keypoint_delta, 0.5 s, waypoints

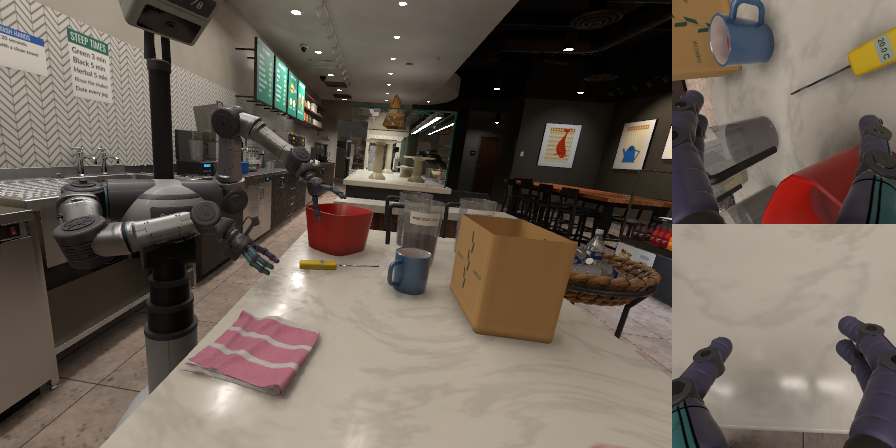R -122 248 642, 85 52 -8, -4 -9 -99, 60, tips 0 -36 96, 8 35 97, -8 35 97. L -4 145 829, 60 66 -44, -60 74 30, 83, tips 0 50 96, 8 -49 96, -8 -49 97. Camera 1176, 2 22 97, 100 -8 0

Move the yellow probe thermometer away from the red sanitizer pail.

R567497599446526566495541562t500500500i500500500m500500500 L500500500500500500500500500t500500500i500500500m500501500
